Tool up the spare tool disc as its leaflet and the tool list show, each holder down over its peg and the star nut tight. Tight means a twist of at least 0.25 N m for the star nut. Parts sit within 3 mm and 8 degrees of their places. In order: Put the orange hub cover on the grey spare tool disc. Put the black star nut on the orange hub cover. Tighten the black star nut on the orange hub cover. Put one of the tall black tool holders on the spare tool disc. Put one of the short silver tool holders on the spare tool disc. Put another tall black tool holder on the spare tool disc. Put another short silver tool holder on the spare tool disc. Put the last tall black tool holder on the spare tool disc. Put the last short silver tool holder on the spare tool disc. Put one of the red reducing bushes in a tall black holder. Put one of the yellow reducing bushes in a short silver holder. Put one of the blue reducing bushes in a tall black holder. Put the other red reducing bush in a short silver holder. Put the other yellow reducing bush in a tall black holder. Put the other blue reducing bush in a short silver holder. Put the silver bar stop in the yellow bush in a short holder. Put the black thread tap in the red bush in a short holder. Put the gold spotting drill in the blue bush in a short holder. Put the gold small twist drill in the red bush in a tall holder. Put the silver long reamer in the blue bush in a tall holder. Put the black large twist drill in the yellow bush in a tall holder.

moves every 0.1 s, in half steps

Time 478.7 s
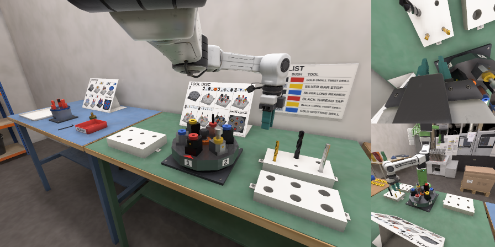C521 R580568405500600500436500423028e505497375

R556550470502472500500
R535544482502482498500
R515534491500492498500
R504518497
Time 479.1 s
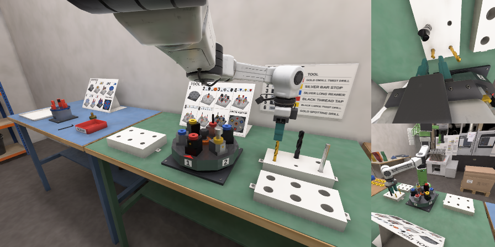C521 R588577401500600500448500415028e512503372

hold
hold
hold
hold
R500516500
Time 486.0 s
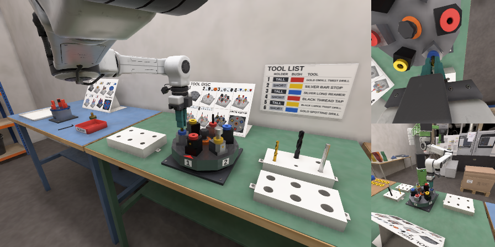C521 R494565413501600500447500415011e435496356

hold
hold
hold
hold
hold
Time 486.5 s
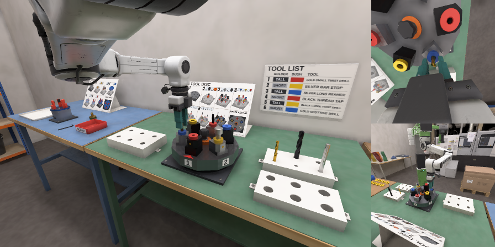C521 R494565413500600500447500415027e435496356

R500492500
R500472500
R504452497
R517440495
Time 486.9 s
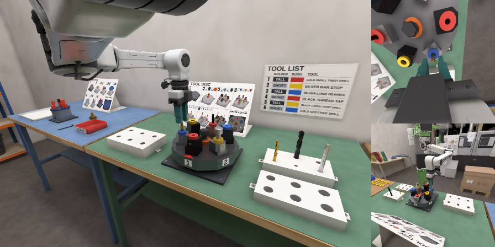C521 R494558413500600500448500415027e435494356

R537440489500500500497
R566454480e527474526
R587472475e540484532
R596488471e551494536
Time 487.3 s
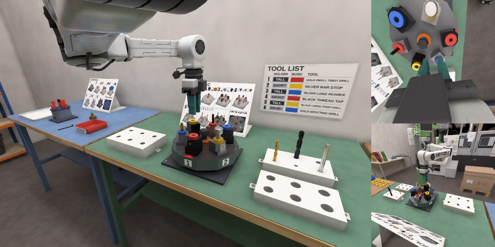C521 R510549409500600500447500415024e440489361

R598498470
R600504470
R600508470
R598514471
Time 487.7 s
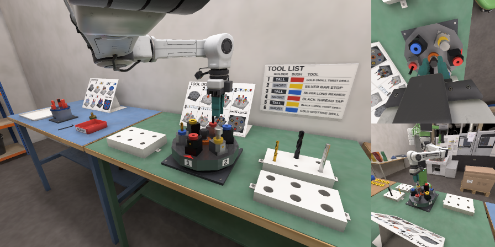C521 R531551402500600500447500415024e454490368

R598516471e574508528
R599518472e582508526
R599520472e583510522
R596522471e584512518
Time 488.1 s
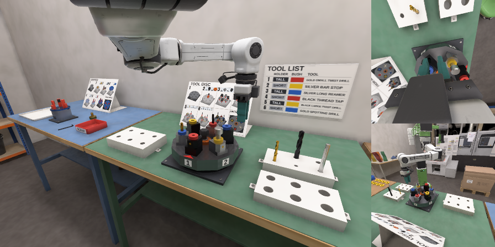C521 R553555396500600500447500415024e471492374

R596524471
R596528471
R592532472
R581536476
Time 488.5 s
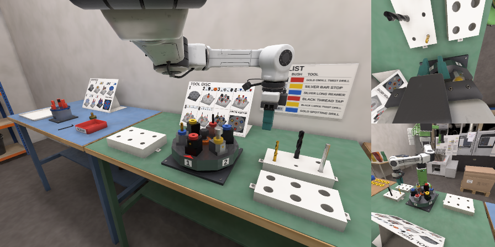C521 R571561391500600500447500415024e490496376

R566540480
R541538489e542514495
R519532495502500500500
R506516499
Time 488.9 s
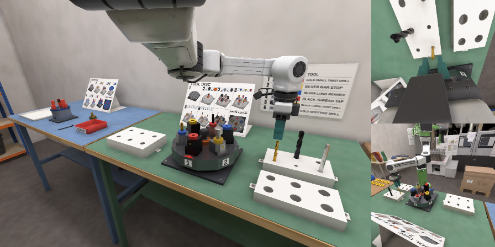C521 R581569388500600500448500415024e500500374

R502504498
hold
hold
R500520500
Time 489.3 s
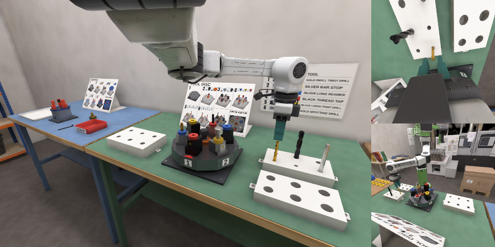C521 R581570388500600500448501415024e500500374

R500542500
R498546500
R498536500
R500520500
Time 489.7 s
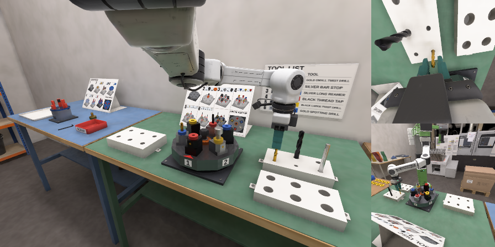C521 R580579388500600500447500415024e500505373

hold
R500500500
R500500500500500500476
hold
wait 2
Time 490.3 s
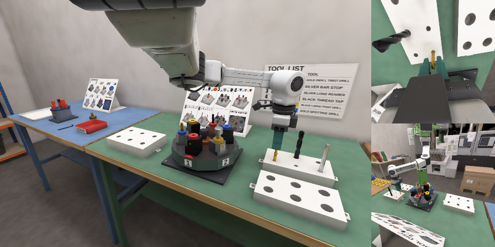C521 R581579388500600500447500415015e501506373

hold
hold
R500494500
R500474500
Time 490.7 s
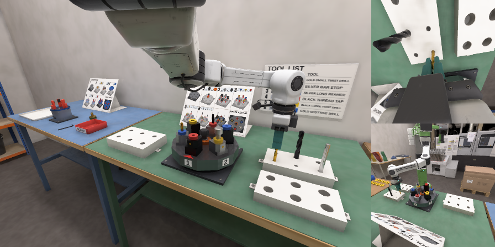C521 R581578388500600500447500415009e501506373

R500450500e496468511
R496432499
R492422499
R472416501
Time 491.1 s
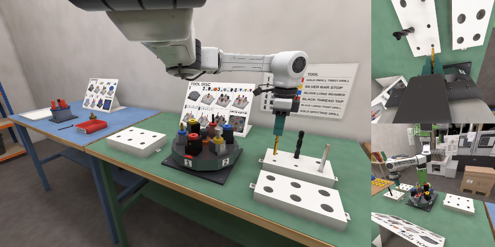C521 R579563388500600501447501415009e498498375

R450416503
R428424505e426462507
R418434506e417462502
R410442506e416468496
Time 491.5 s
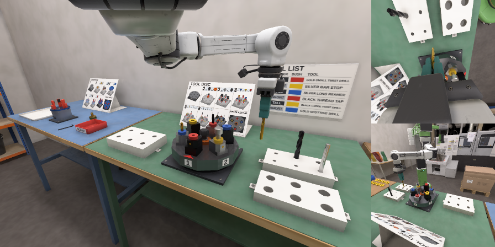C521 R563547389501600501447501415009e484490376

R406448506e411476489
R404452507e408476484
R401456505e413480479
R399462506e412480473
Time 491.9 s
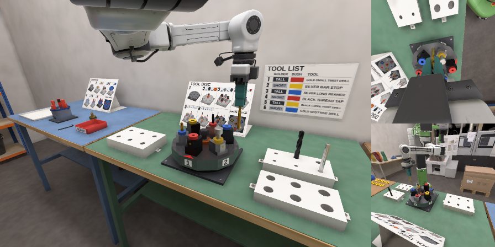C521 R542537391500600501447501415009e464485373

R400464507e411482467
R398468508e414482462
R397476506e415490456
R397490506e418494451
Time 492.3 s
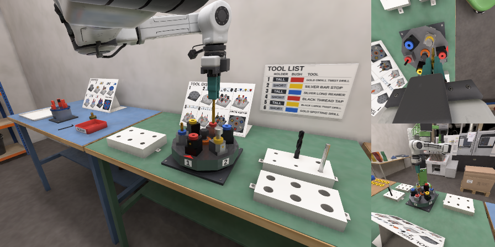C521 R520532392501600501447501415009e445482365

R404506507
R424528505
R450546503
R476548500
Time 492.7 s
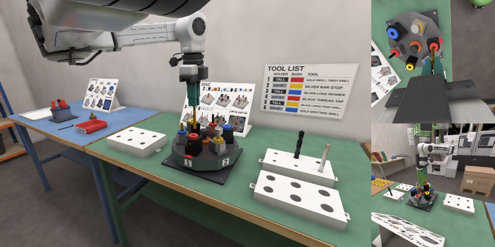C521 R505539393500600500447500415009e432485355

R492538499
R498522500
hold
hold
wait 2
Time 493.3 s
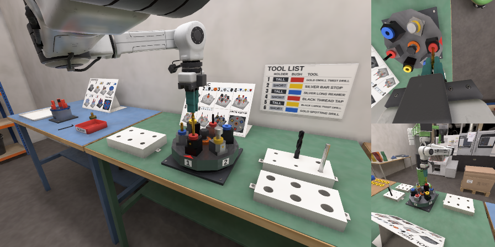C521 R505543393500600500447500415009e432489354

R502506500
R502514500
R500522500
R500528498
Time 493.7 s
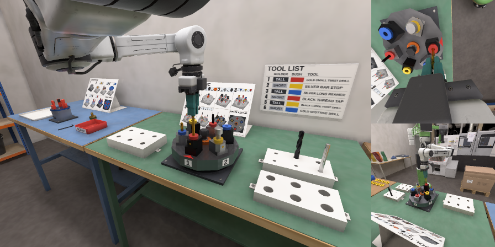C521 R505547393500600500447500415009e432490354

R500534498e499514496
R500538500e502514498
R500532500
R500522500
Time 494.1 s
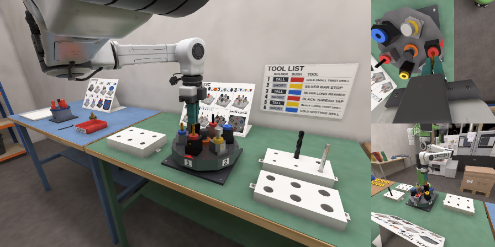C521 R505554393500600500447500415009e432494354

R500510500
hold
hold
R500500500
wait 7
R500500500500500500516
hold
hold
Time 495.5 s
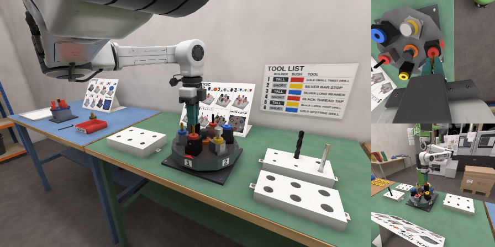C521 R505554393500600500447500415010e432494353

hold
hold
hold
R500492500
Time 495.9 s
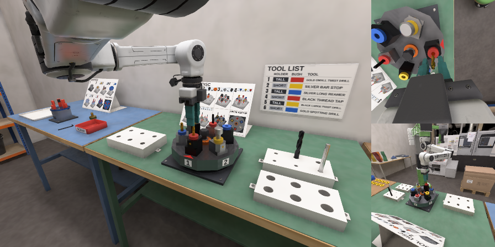C521 R505554393500600500447500415025e432494353

R500470498
R504446497
R515434495
R535436492500500500503
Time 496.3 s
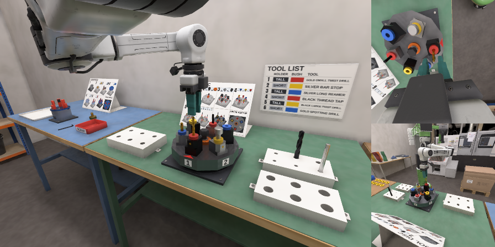C521 R507543393500600500448500415025e433490355

R567454486e543472539
R592472480e564478550
R605490475
R607500475
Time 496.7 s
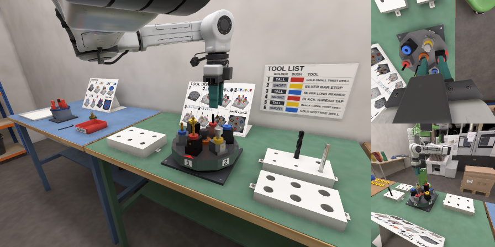C521 R527538388500600500447500415028e445486364

R608510477
R608514477
R607518475e597506534
R607520475e596504528
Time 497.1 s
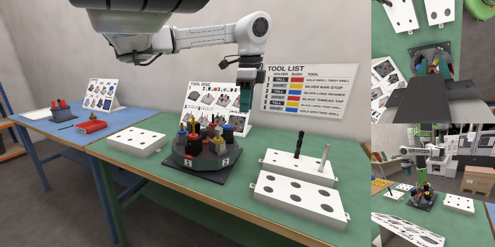C521 R550541383500600500448500415028e466488373

R607520475
R607524475
R606524477
R603526476e602510502
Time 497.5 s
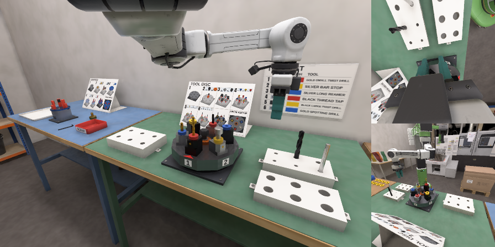C521 R573547378500600500448500415028e488490377

R603528476e603508496
R604530478e604508490
R604532478
R599536476
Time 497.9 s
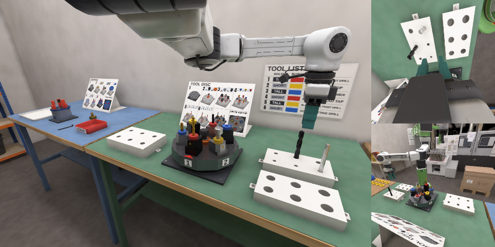C521 R596554373500600500448500415028e511492375

R592540478
R576544483
R549542491
R524534496
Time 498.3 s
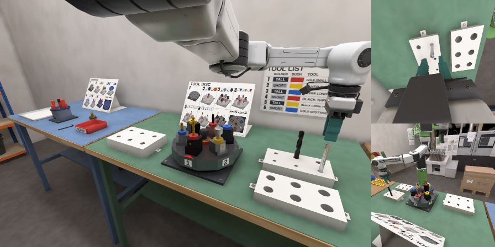C521 R610563370500600500448500415028e527497369

R506518499
hold
R500500502
hold
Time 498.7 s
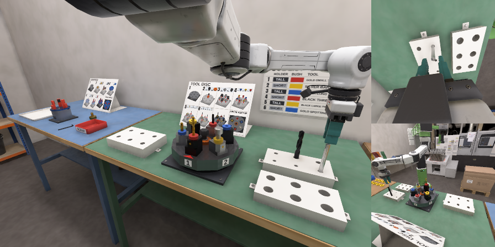C521 R611564370500600500447500415028e528498368

hold
R500520500
R500542500e501516494
R500546500e505516493
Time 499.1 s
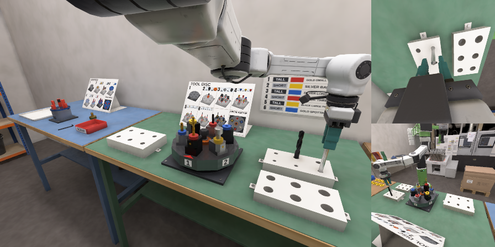C521 R611570370500600500448500415028e528500367

R500536502
R498522500
hold
hold
R502498500500500500472
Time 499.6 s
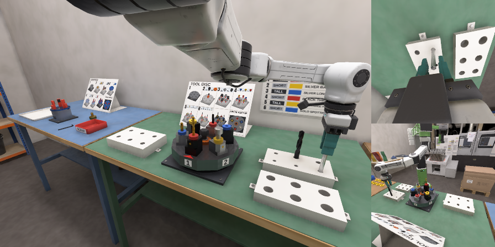C521 R610574370500600500447500415028e529503366

hold
hold
hold
hold
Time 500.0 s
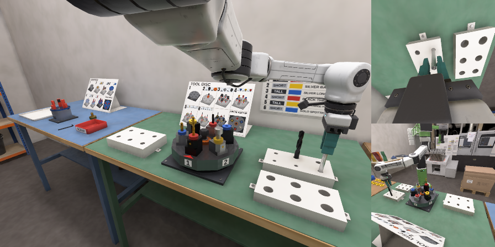C521 R611574370500600500448500415021e529502366

hold
hold
hold
R500496498
R500474498
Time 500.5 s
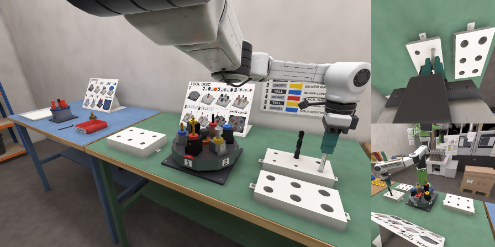C521 R611573370500600500447500415011e529502366

R498450500
R496434503
R489430506
R469430520e467462522
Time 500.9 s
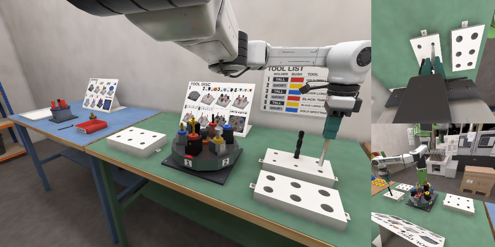C521 R609559371501600500447501415011e527497369

R445432534e446462528
R426440543e430468529
R421448546e425472525
R417454549
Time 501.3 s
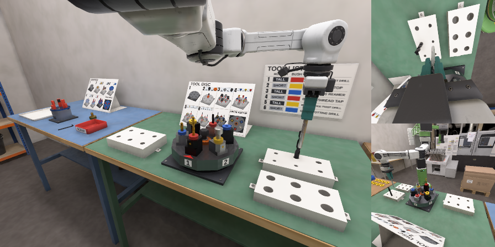C521 R593547381501600500447501415011e513490375

R415456549
R416458551
R416460551
R413464550
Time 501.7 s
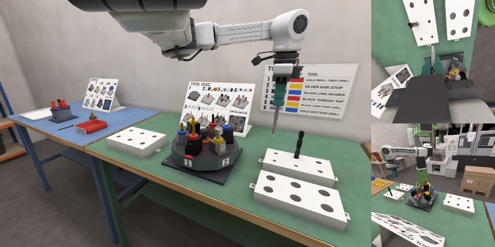C521 R574538392501600500448501415011e495486377

R413464550e427480501
R412468552e431476498
R412472554e430480494
R410478552e434486491
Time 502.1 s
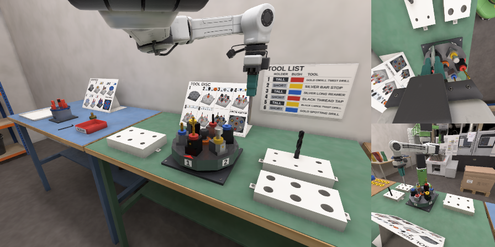C521 R555532403500600500447500415011e479482377

R412484552e437492489
R424502544e449502489
R443522534e464512490
R469532520e481518493
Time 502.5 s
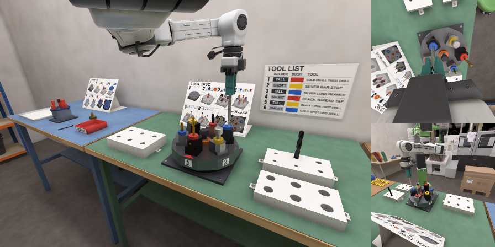C521 R540534412500600500448500415011e468482374

R487532508e493516497
R498522500e498510498
hold
hold
hold
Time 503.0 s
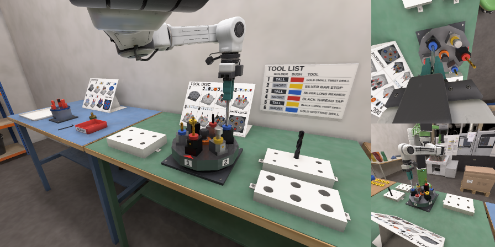C521 R540538412500600500448500415011e466484374

R500504500
R500512500
R500522500
R500528500
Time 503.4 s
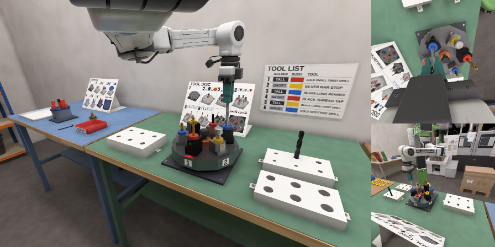C521 R540542412500600500448500415011e467486374

R500534500
R500538498
R500532500
R500522500
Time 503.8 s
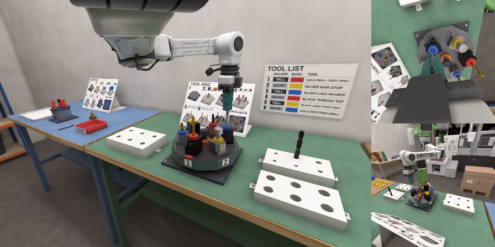C521 R540549412500600500447500415011e467491373

R502510500
hold
hold
R500498500
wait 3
R500500500500500500516
hold
hold
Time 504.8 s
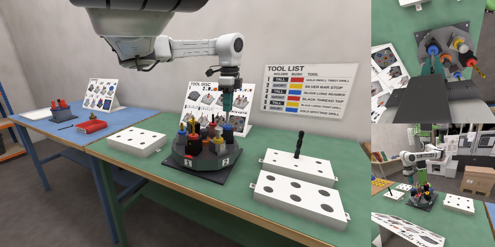C521 R540549412500600500447500415011e467491373

hold
hold
hold
hold
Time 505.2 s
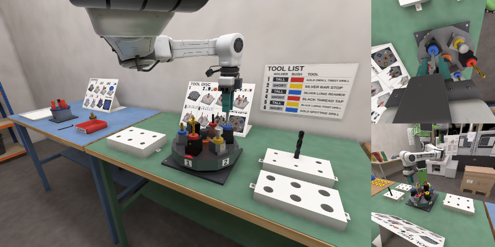C521 R540549412500600500447500415027e467491373

hold
R500490498
R500466498
R504448497
R515446495
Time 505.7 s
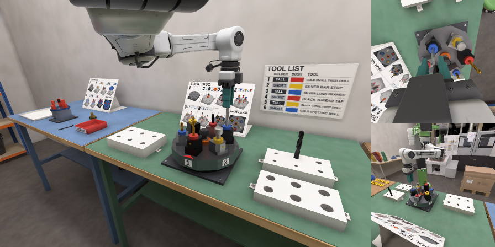C521 R540543412500600500448500415027e467488373

R537456489500498500504
R565476478
R588498470500496500500e568494515
R600512468500496500500e579500512
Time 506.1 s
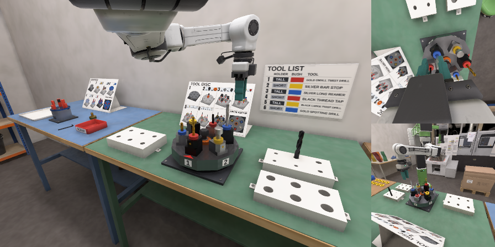C521 R553538408500600500449500414027e477485376

R600520466500496500500e581506508
R598526467500496500500e584514504
R598530469500496500500e587514499
R598532469500496500500e588512495
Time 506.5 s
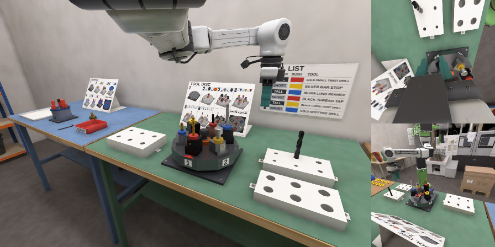C521 R574543401500600500452500412031e496488377

R596536469500496500500e585514489
R594538469
R590544470502496498500
R577550474
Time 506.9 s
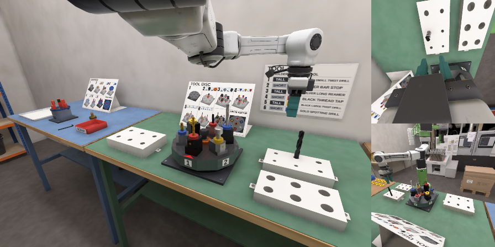C521 R593551395500600500454500411031e515491374

R558550482
R532544488500498500500
R513532496
R504514499
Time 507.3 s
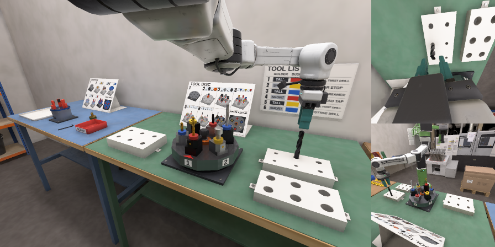C521 R603561392500600500456500410031e524496370

hold
R500498500
hold
hold
R500522498
